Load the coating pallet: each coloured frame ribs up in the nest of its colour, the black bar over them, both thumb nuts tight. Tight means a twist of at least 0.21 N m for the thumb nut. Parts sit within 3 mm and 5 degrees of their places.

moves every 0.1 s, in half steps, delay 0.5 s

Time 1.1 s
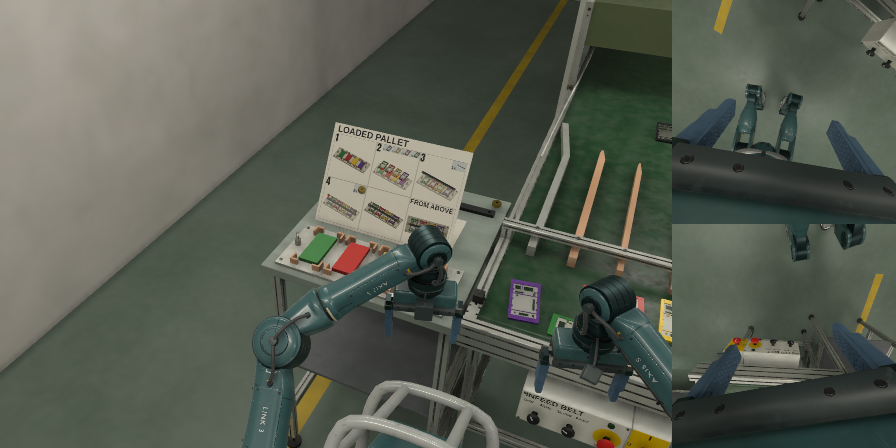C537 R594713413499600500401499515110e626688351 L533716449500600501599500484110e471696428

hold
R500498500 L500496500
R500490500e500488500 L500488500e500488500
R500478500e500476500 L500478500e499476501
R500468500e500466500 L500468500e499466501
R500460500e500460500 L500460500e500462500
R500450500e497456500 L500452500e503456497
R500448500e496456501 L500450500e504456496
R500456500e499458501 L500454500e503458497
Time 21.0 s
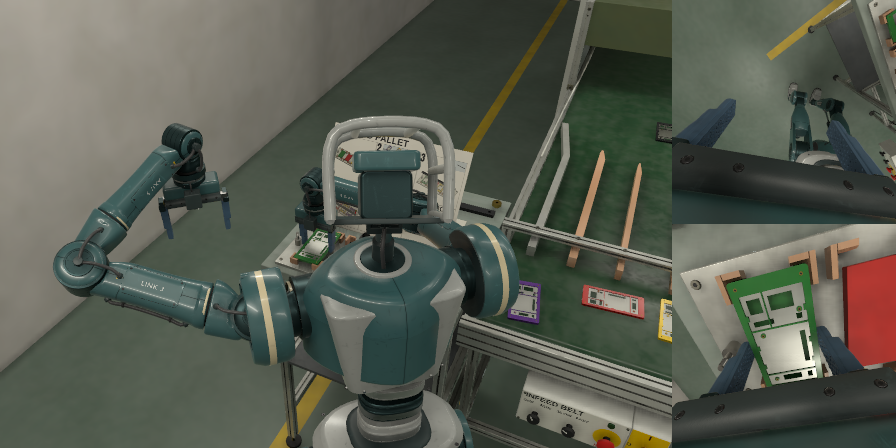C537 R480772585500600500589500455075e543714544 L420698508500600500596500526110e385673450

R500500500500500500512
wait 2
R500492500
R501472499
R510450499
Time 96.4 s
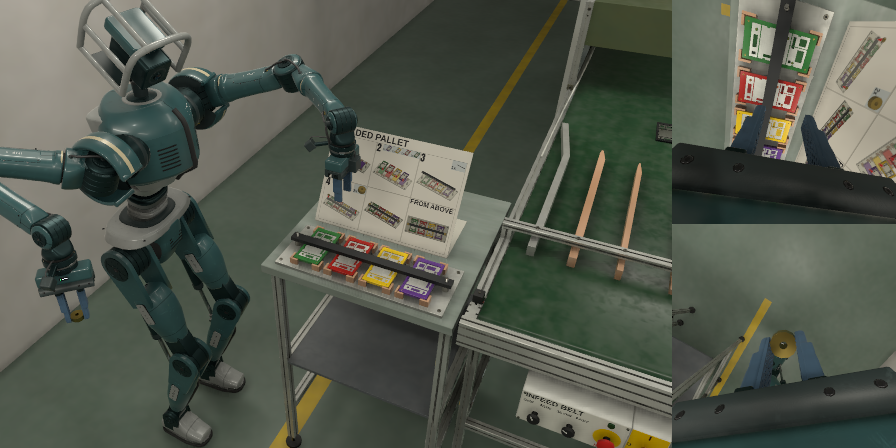C537 R349745492507598481405500469027e284667537 L499724586501600500544500590044e464669653

L530482617501500499500
L529488610
L525490597
L520494579
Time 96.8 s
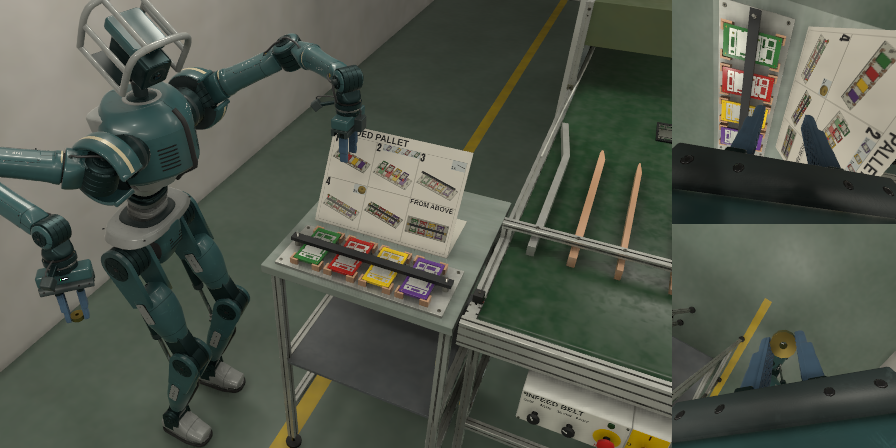C537 R349745492507598481405500469027e284667537 L504706609500600500544500590044e463660673

L517496562e489500531
L512496540
hold
L500500503
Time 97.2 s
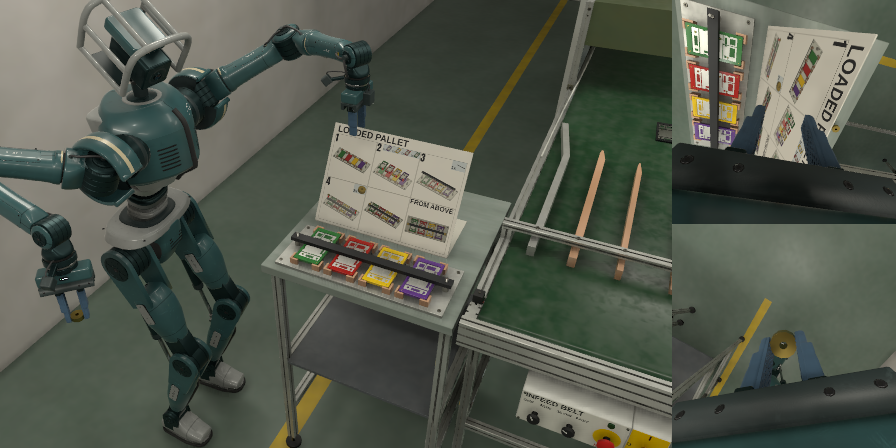C537 R349745492507598481405500469027e284667537 L510702632501600500544500590044e461661687

hold
L500500500
hold
hold
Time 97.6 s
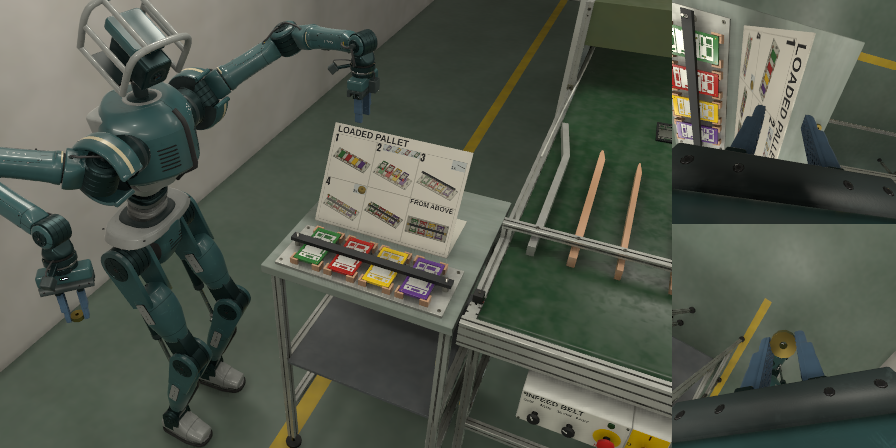C537 R349745492507598481405500469027e284667537 L514701646501600500544500590044e459662695

B502504495
B506511487
B511518479
B514524472
B517528467
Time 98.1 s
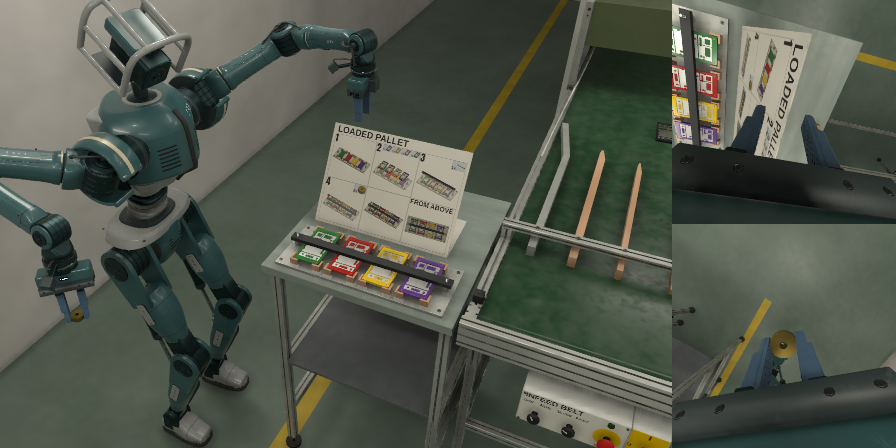C537 R349745492507598481405500469027e284667537 L513701646501600500544500590044e459662695

B519531464
B520532462
B519531462
B517529465
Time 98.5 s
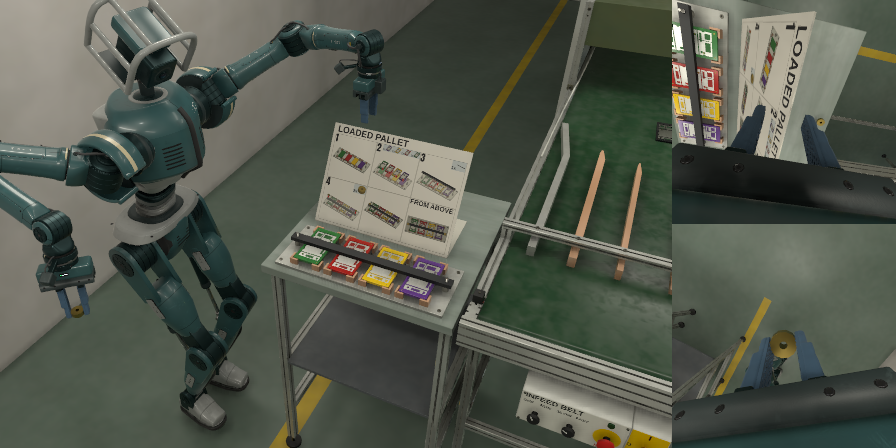C537 R348745496506598481404501473027e285667543 L519701643501600500548499588044e465662694

B515525469
B513520475
B509514483
B504508491
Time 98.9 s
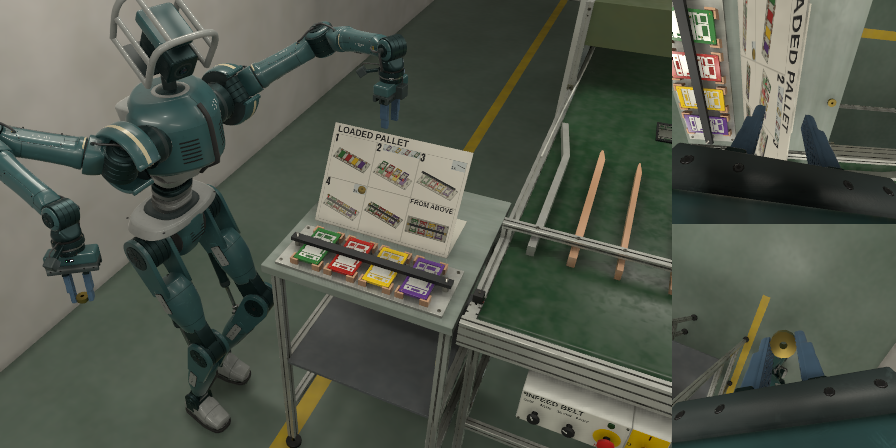C537 R347745509503598480401500486027e291667566 L536701633501600500559500581044e491662690

hold
hold
hold
hold
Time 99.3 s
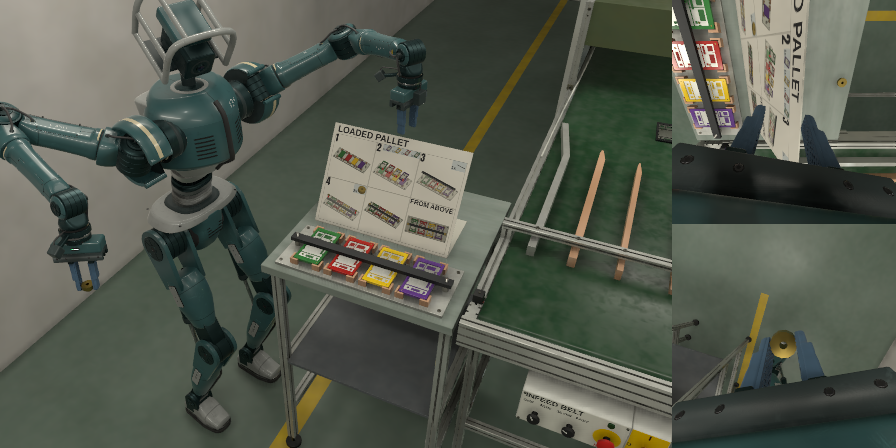C537 R347745517502598480400500493027e295667576 L544701626501600500565500576044e502662687

hold
hold
hold
L513500518
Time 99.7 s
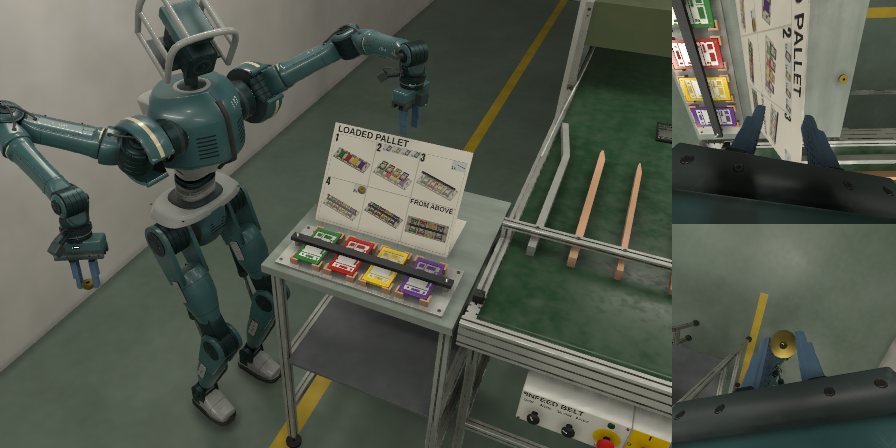C537 R347745518502598480400500494027e296667578 L545701625501600500566500575044e505662686

L526500539
L539500563500498500500
L550498580
L557498590500498500500
L560498593
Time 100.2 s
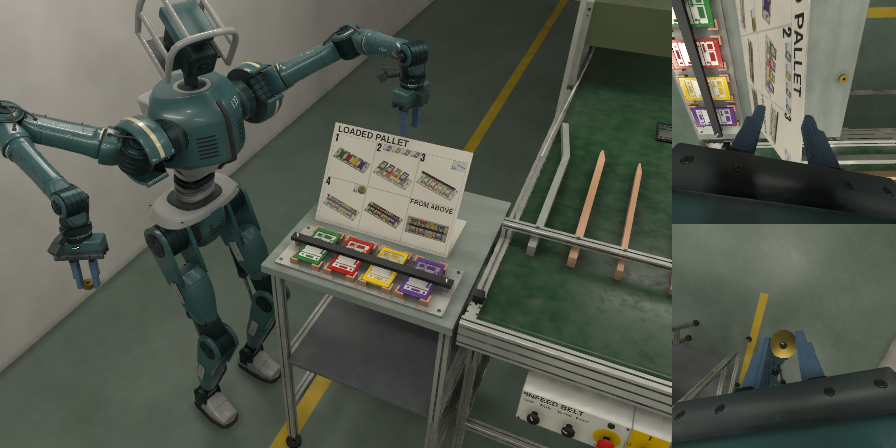C537 R347745518502598480400500494027e296667578 L545701625501600500566500575044e505662687

L561500594500498500500
L561502594501496499500
L559516592
L554536584501498499500
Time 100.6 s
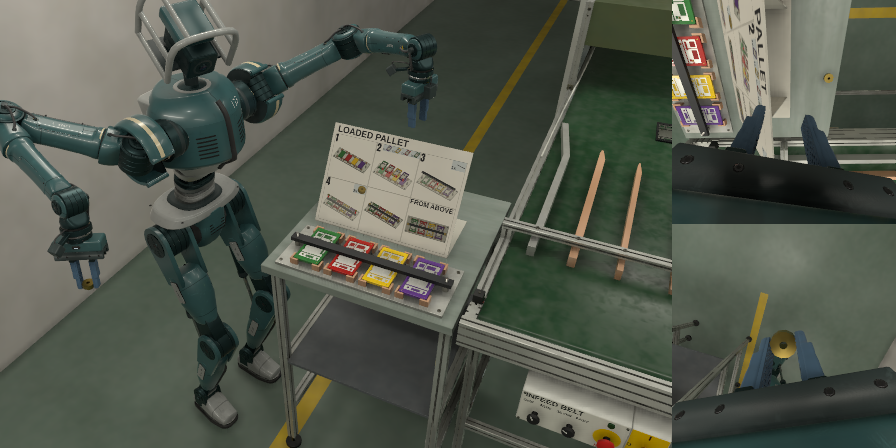C537 R347745518502598480400500494027e296667578 L555701640501600500565500576044e505665694

L540568559500496500500e507526513
L523594531
L506606506501498499500
L496610487501498499500
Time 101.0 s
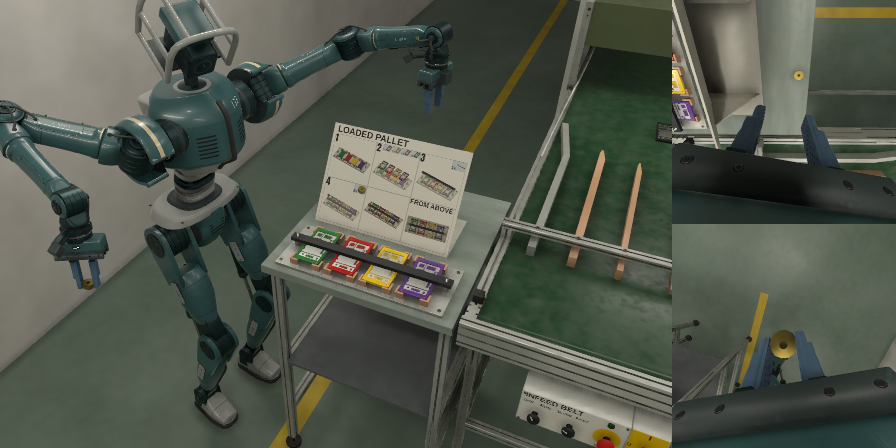C537 R347745518502598480400500494027e296667578 L568701661501600499563500577044e506668698

L490610479500498500500
L489610480499496501500
L490604482
L491594483e506528497
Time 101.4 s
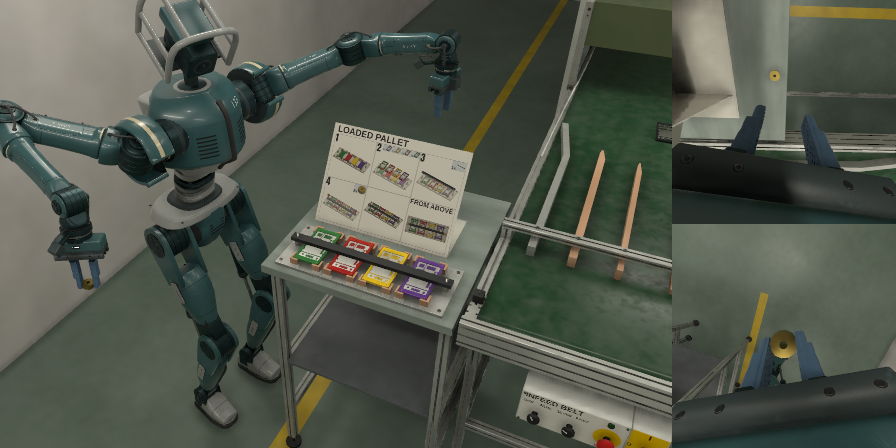C537 R347745518502598480400500494027e296667578 L575718672500600500562500579044e507675702

L493580484e504520493
L493568487
L494552492
L496538493
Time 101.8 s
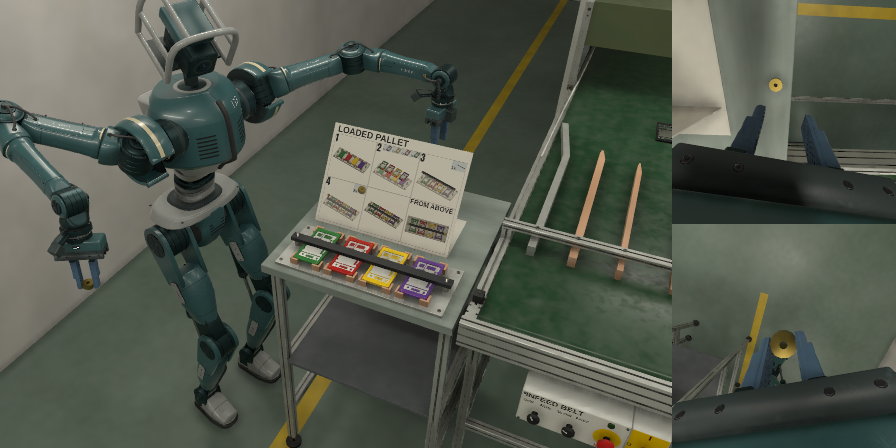C537 R347745518502598480400500494027e296667578 L573742668500600500560500580044e508684704

L499520496
hold
hold
L501512501
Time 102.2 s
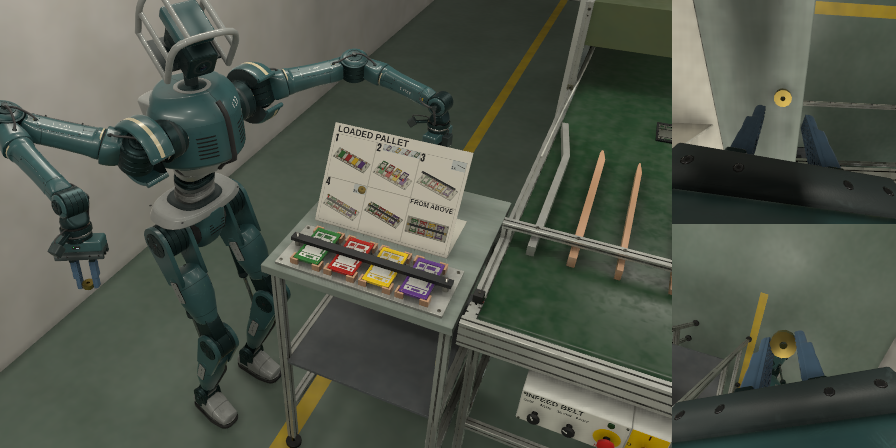C537 R347745518502598480400500494027e296667578 L572758665500600500560500580044e509688703

L503528503500498500500
L504540501
L504546501
L503542503
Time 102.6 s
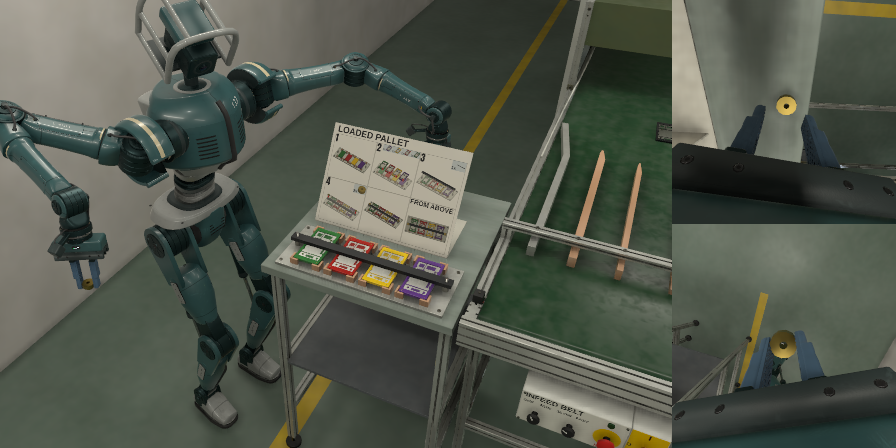C537 R347745518502598480400500494027e296667579 L571763664500600500560500580044e510690702

L503532503
L500520500
L500514500
hold
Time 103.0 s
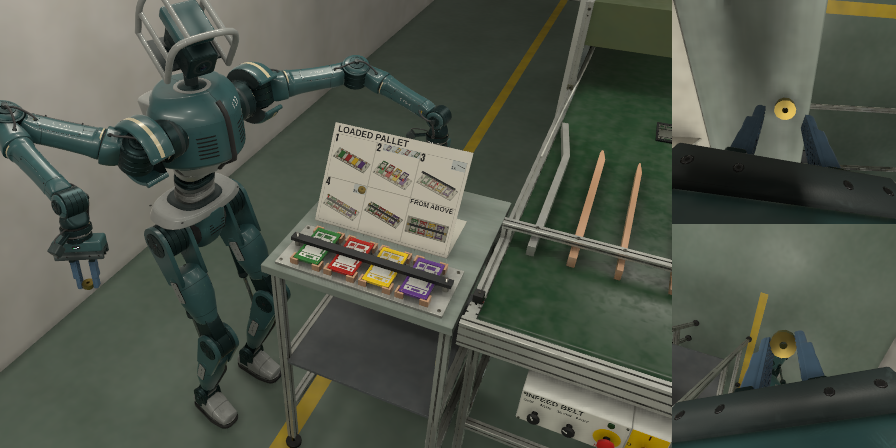C537 R347745518502598480400500494027e296667579 L572768665500600500559500581044e510692701

hold
L499500499500500500460
L500500500500500500460
L500500500500500500460
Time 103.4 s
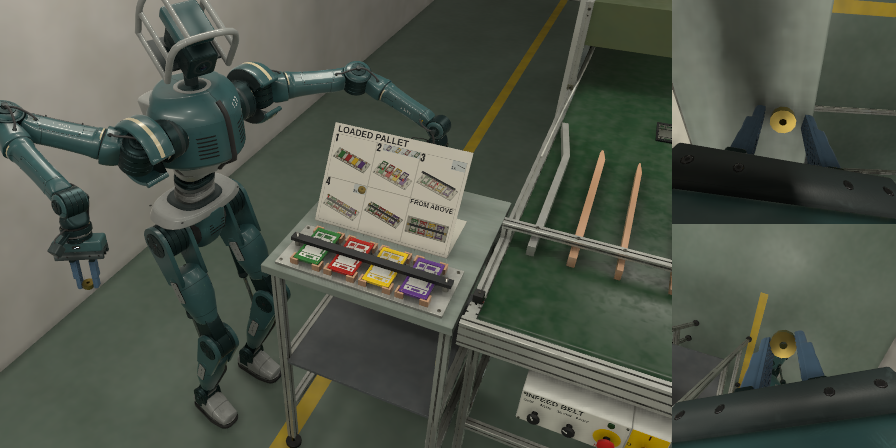C537 R347745518502598480400500494027e296667579 L572776665500600500559500581044e511696699

hold
hold
hold
hold
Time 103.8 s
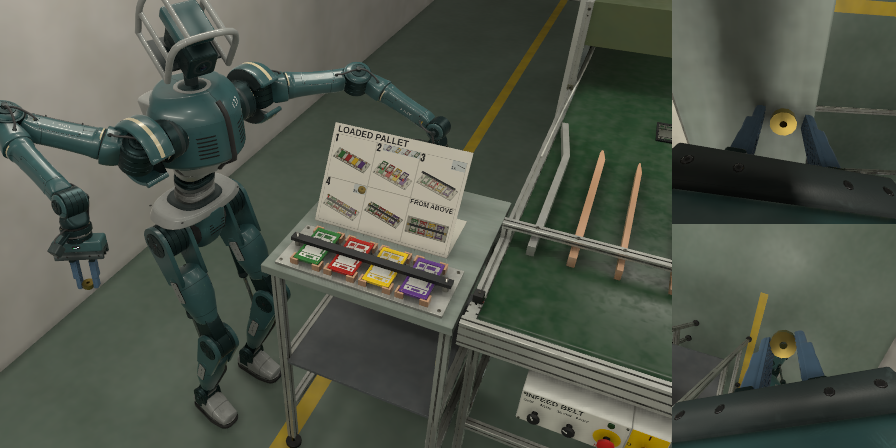C537 R347745518502598480400500494027e296667579 L572777665500600500559500581036e511696699

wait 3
L500502500
hold
hold
L497478500
L493452501
L479426502
L458412500
L439414502
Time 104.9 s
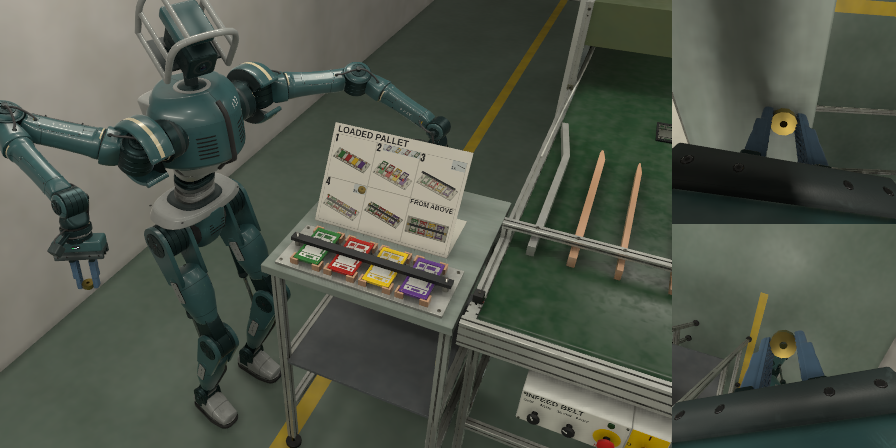C537 R347745518502598480400500494027e296667578 L572777665500600500559500581027e511696699

L428422502e468470564
L421426501e468478558
L419426499e468486553
L421426501
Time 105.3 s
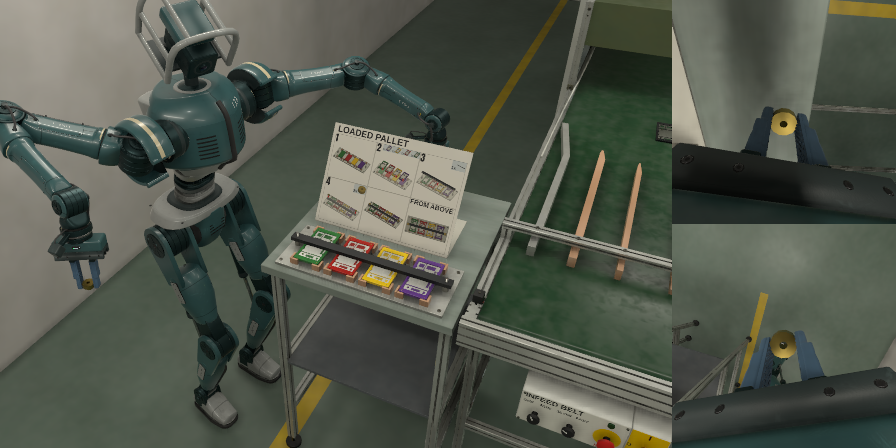C537 R347745518502598480400500494027e296667578 L569765665500600500559500581027e508689707

L421426501
L419428502
L421426501
L421426501
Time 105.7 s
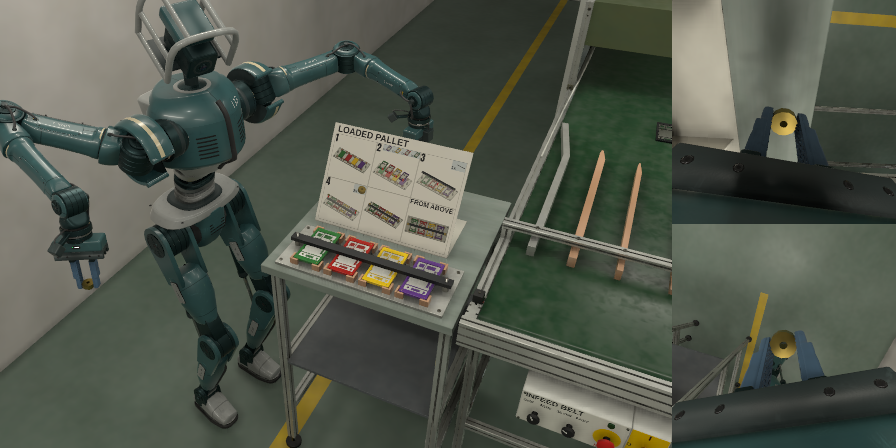C537 R347745518502598480400500494027e296667578 L555749665501600500559500581027e502685718

L419426499
L419426499
L421426501
L426432500
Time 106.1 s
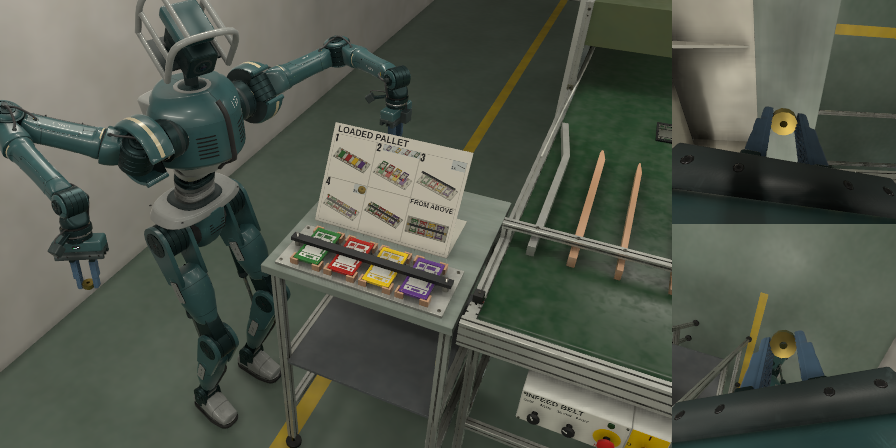C537 R347745518502598480400500494027e296667578 L535731665501600500559500581027e495685729

L434440499
L445448499e496476499
L458460500
L475478500
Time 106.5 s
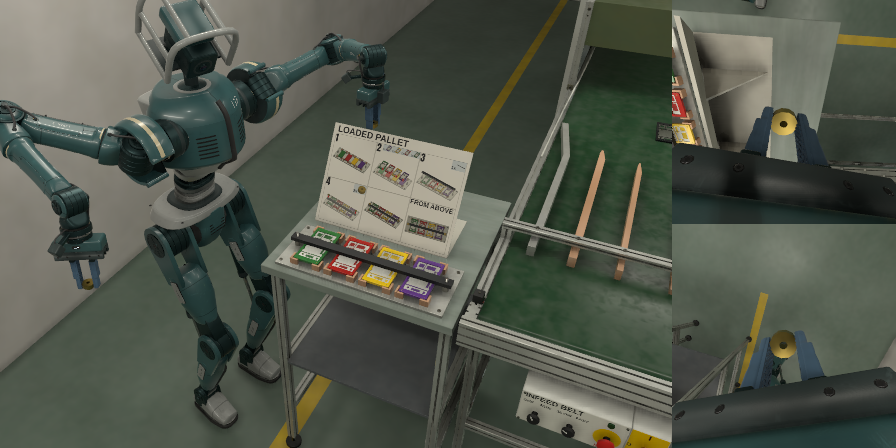C537 R347745518502598480400500494027e296667578 L520717665502600500559499581027e492684731

hold
hold
hold
hold
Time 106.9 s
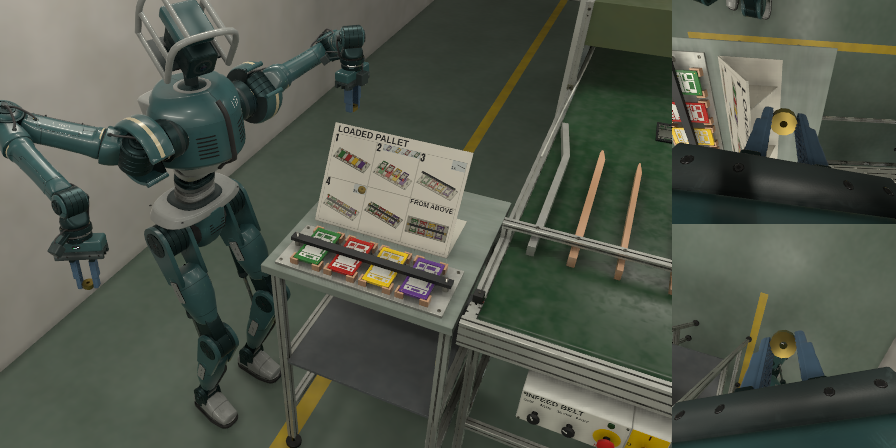C537 R347745518502598480400500494027e296667578 L505702665501600500559499581027e491680731

B499497505
B498493515
L499498499 B497488526
B496483536
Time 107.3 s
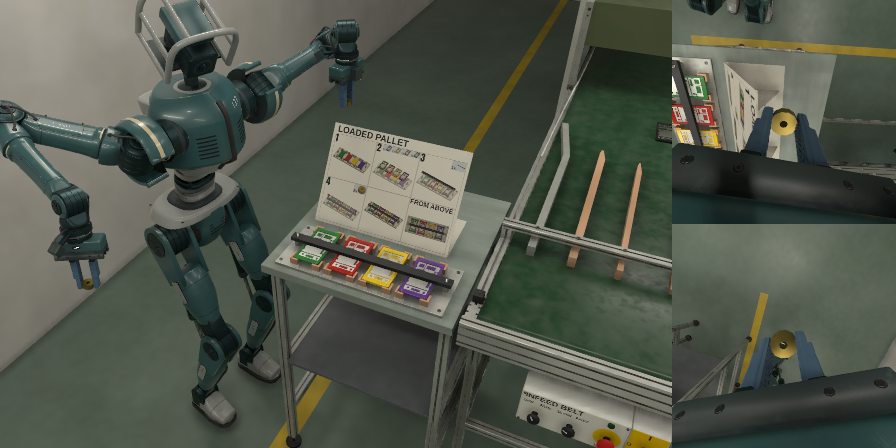C537 R347745518502598480400500494027e296667578 L503701665501600500559500581027e491679731

B494478544
L499498499501500501500 B494474552
B493470560
B493468566
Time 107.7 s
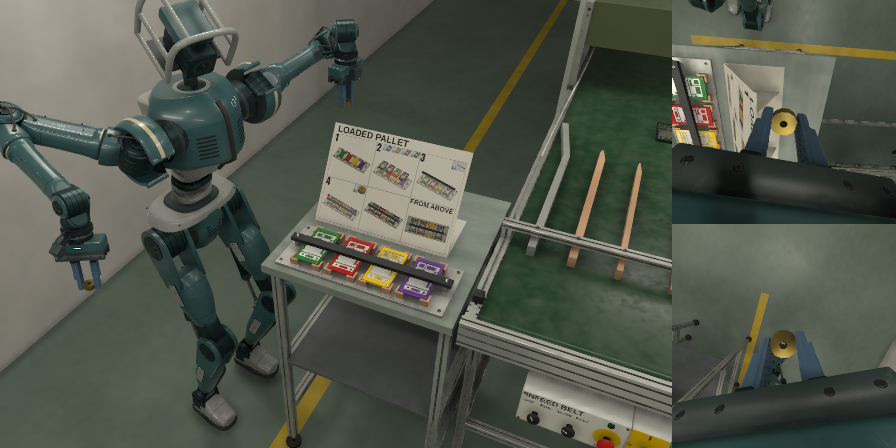C537 R349745515502598480400500491027e296667573 L500701667501600500557500582027e485679733

B493466570
B492464573
B492463575
B492463575
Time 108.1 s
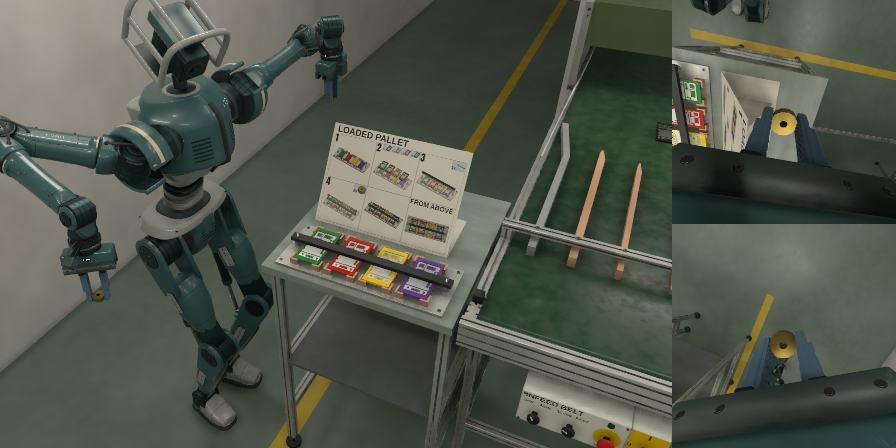C537 R358745505505598481402500479027e298667557 L489701674500600500546500589027e468679738

B493464574
B493465571
B493468567
B493470561
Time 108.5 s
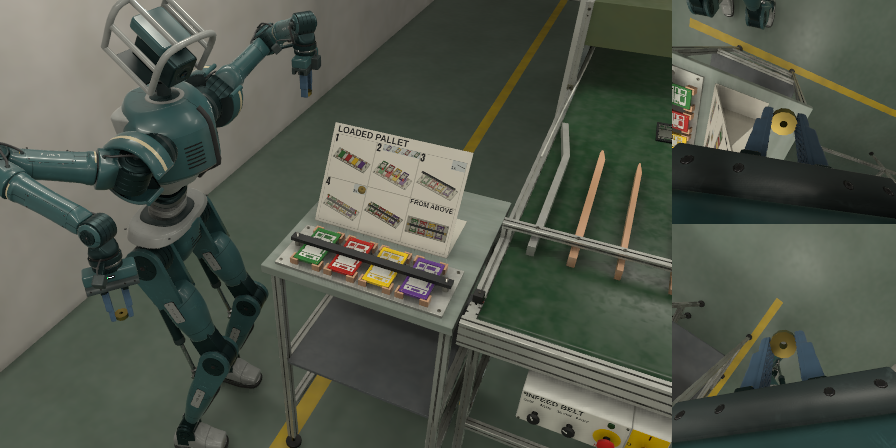C537 R379745489509598482410500456027e310667521 L466701685500600500524500597027e426679741

B494474554
B495478547
B495482538
B496486528
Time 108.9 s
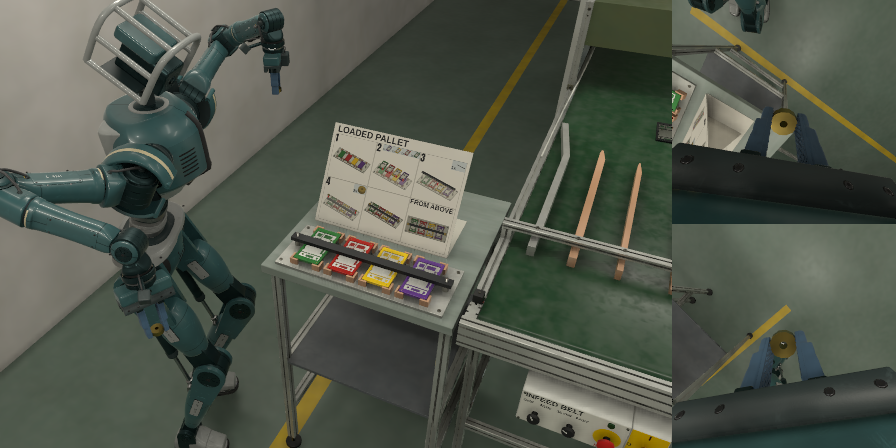C537 R399745480512598484421500439027e323667501 L445701689500600500504500600027e399679737

B498491518
hold
B499498503
L500502503 B498495507
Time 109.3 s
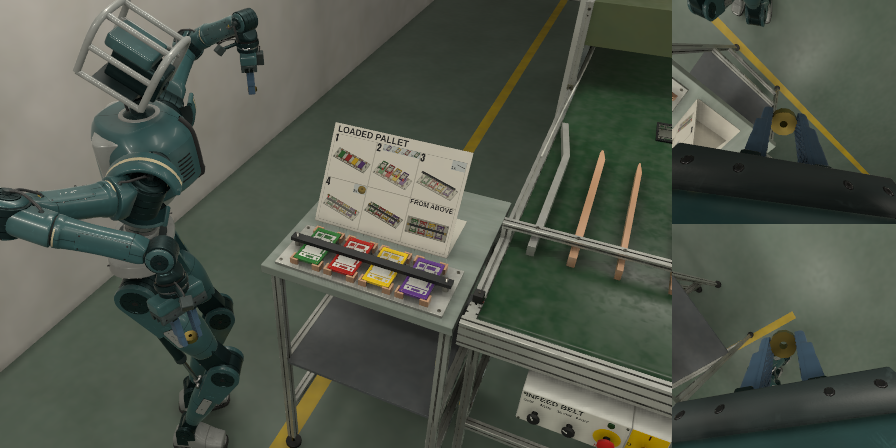C537 R419745475515598487433500425027e341667481 L426701689500600500485500599027e370679727

B497491514
B496487520
B494483525
B493479530
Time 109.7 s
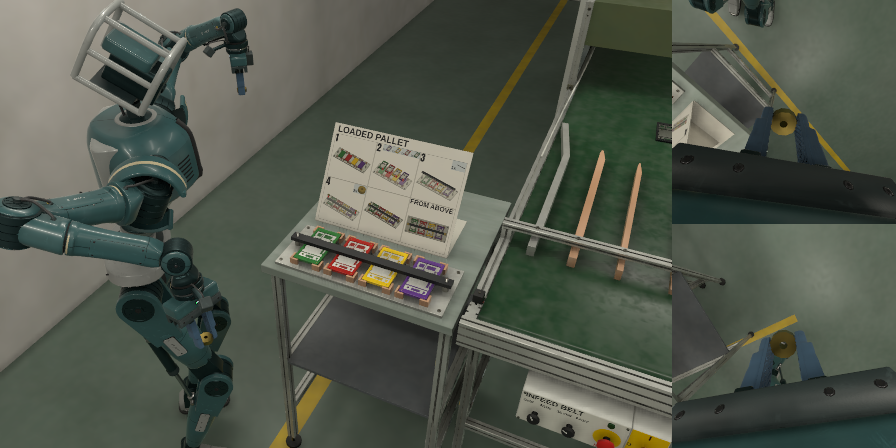C537 R424745474516598488437500422027e345667477 L421701688500600500481500598027e365679725

B493476535
B492473539
B492470543
B491468547
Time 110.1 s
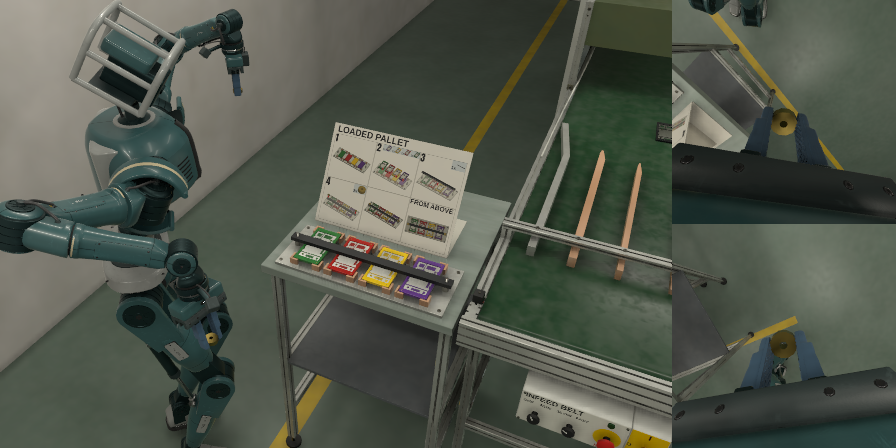C537 R428745473516598488440500420027e349667473 L417701687500600500477500597027e359679721

B490466550
B490465552
B490463554
B489462555
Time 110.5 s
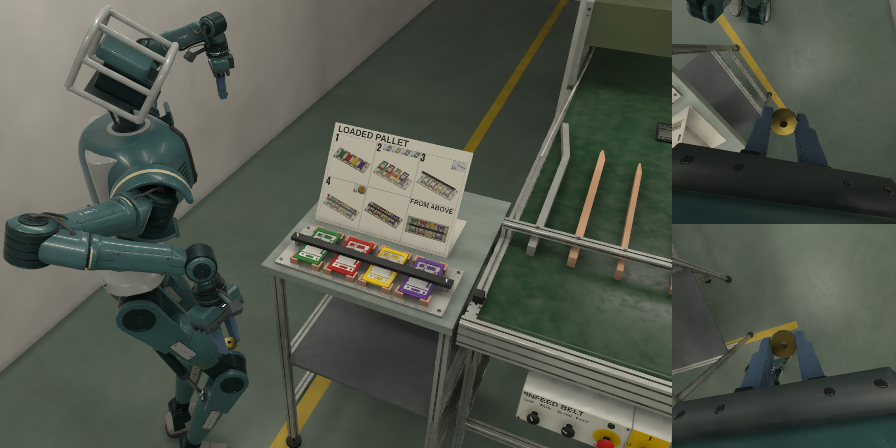C537 R439745470517598490449500414027e360667462 L405701681500600500467500594027e345679709

B489462556
B490462556
B490462556
B490463554
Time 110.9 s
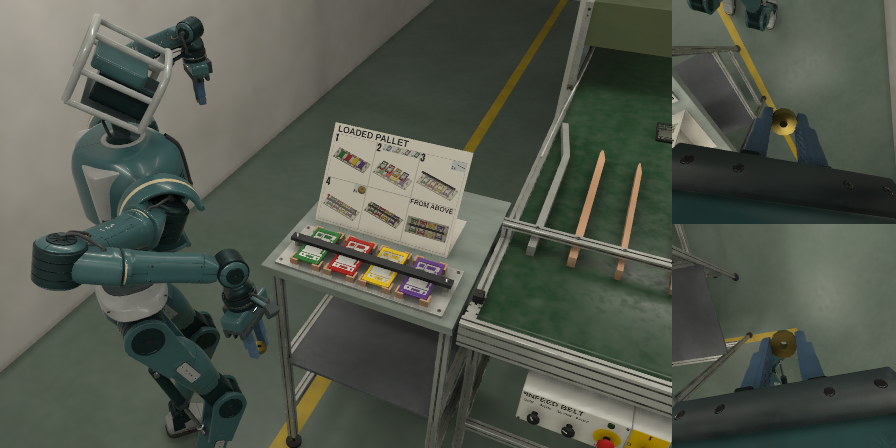C537 R456745467519598493462500407027e379667447 L390701671500600500453500588027e326679689

B490465552
B490466550
B490468547
B491471543
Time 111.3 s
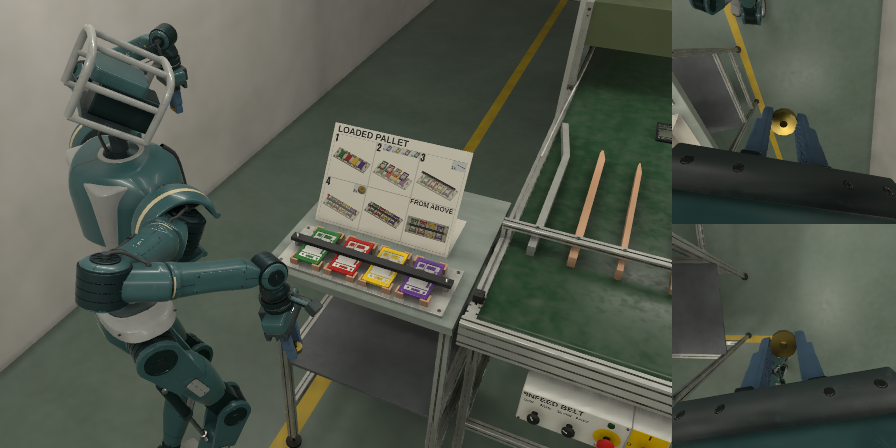C537 R477745468520598497481500402027e409667432 L373701655500600500437500577027e305679657

B492473539
B493476535
B494480530
B495483525
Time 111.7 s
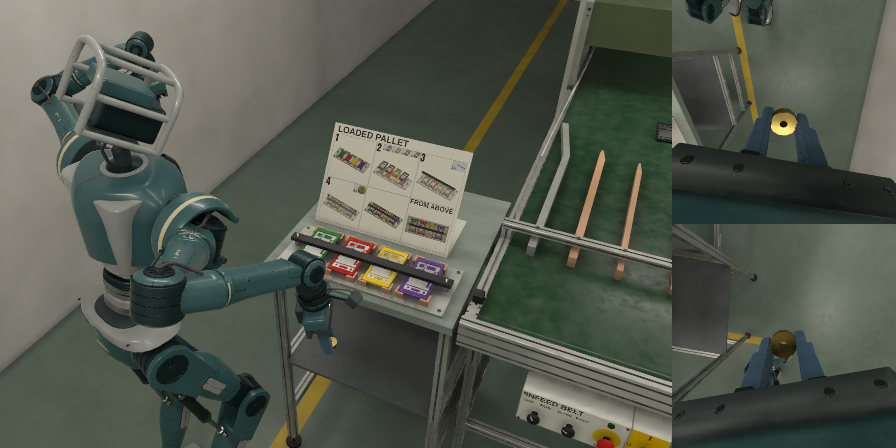C537 R494745471520598500497500400027e432667425 L362701639500600500425500566027e295679631

B496487520
B497491514
B498495508
hold
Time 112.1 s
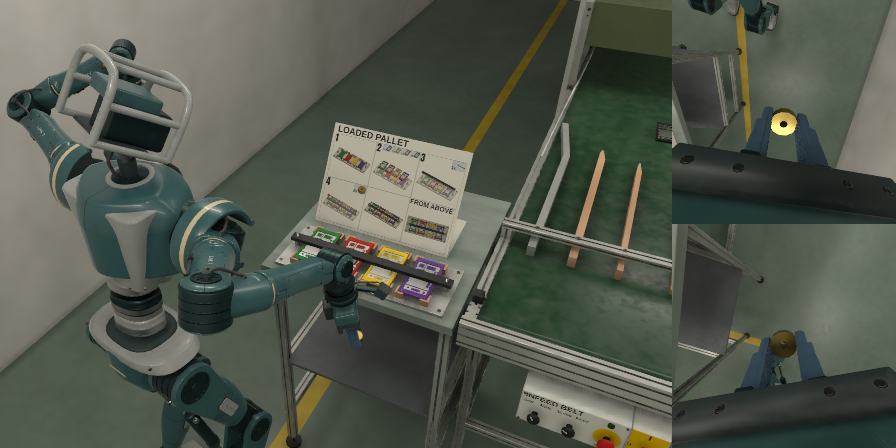C537 R505745475520598502507500400027e445667422 L356701628500600500419500558027e291679616

hold
R513500518500484500500 L520510494500494500500
R530502538500464500500 L545520488500488500500
R546506553500444500500 L572530481500482500500
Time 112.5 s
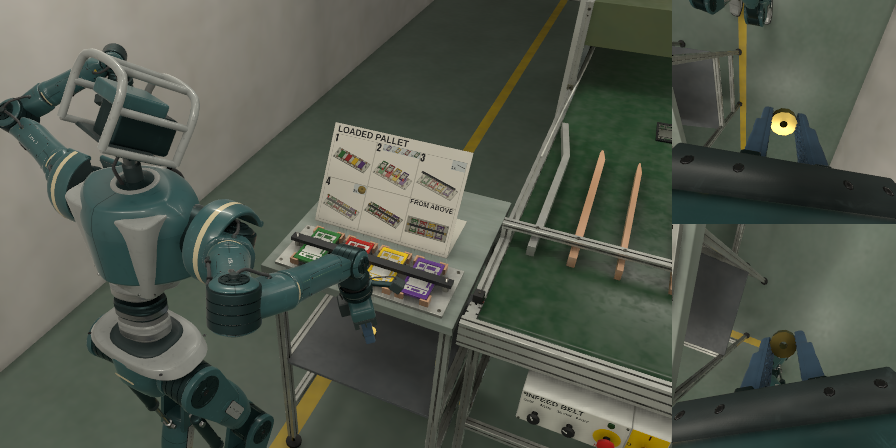C537 R512745478520598503514500401027e455667422 L353701621500600500415500553027e288679605

R553506566500428500500 L590538477500474500500
R553504569499416501500e584538523 L602544474500466500500e570446535
R549504568500410500500e579544525 L609546472499462499500e582446533
R547504563501410501500e574542531 L610546471500458497500e594452533
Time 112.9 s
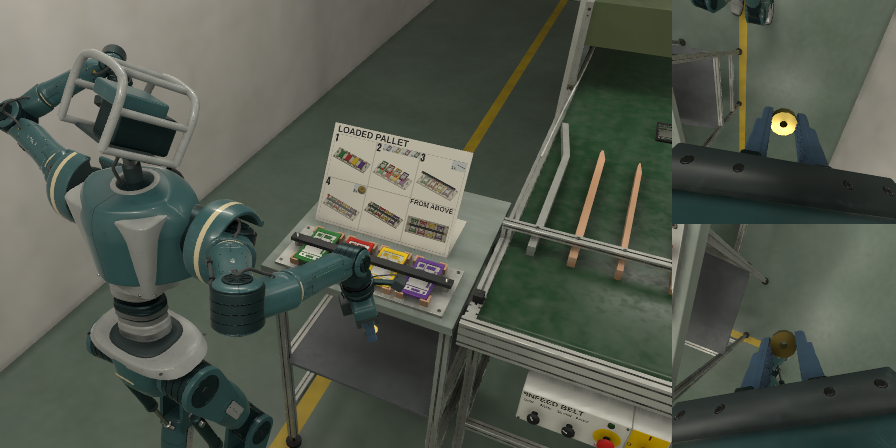C537 R514745481519598505523500403027e461668422 L355702620500600500413500550027e290677606

R544502561501410501500e572538538 L609546472500454497500e602458530
R543504559500408500500e570538543 L609546472501452499500e613462525
R543504556500408500500e568540550 L610548471500452500500e619470519
R541504555500408500500 L610548471499450499500e622480511
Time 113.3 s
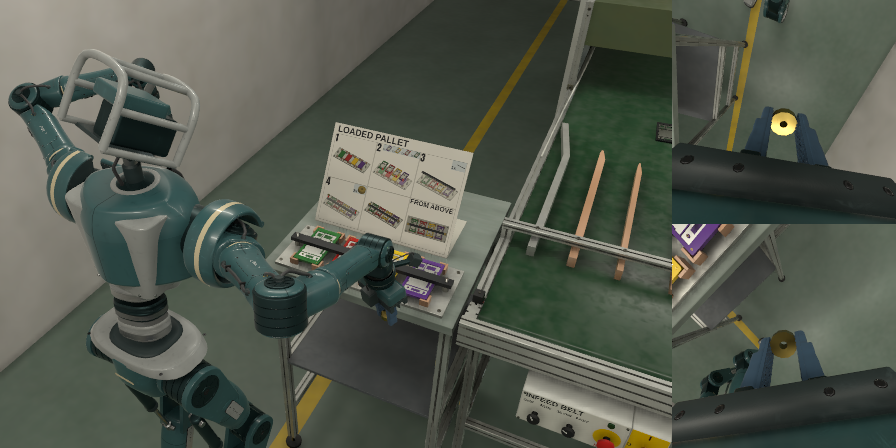C537 R524746493514598513566500425027e475674426 L373710616499600500406499533027e301669612

R540504553500408500500 L610546471500450497500
R541502552500408500500 L610546471501450499500
R541502552500410500500 L612546472501452499500
R543504553500410500500 L610546474501454499500
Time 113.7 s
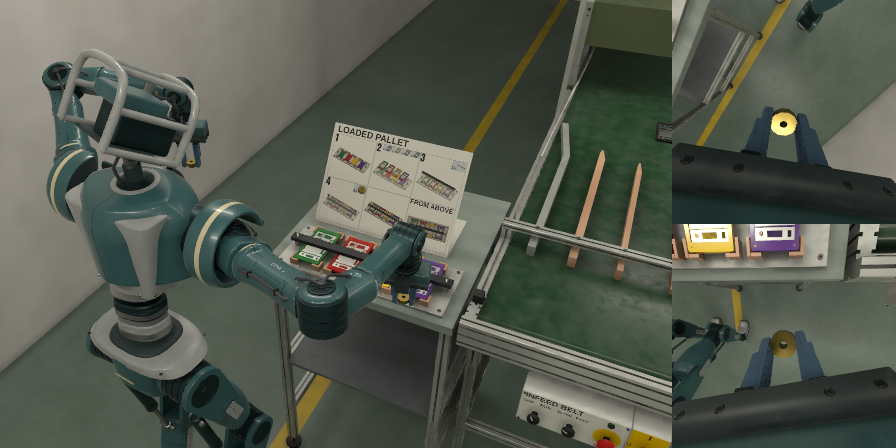C537 R535747508500598519600501493027e495685437 L400721609499600500400499496027e331658619

R546504553500408500500 L609546472501454499500
R548504556500408500500 L609546472500456497500
R551504559500410500500 L609546472500460497500
R551506559499418499500e523514621 L599544477501466499500
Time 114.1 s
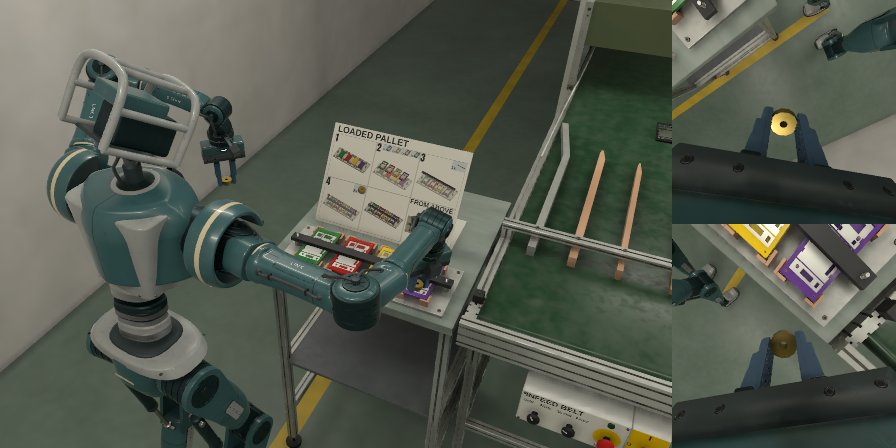C537 R544748520488598515581501559027e508694453 L424732603499600500409499459027e358657618

R548510553499428499500e512502613 L585542480501474499500
R534524537499446499500e503500582 L556544485500482497500
R520536520499462499500 L530548493500488497500
R510536507500480497500 L513540499501492499500
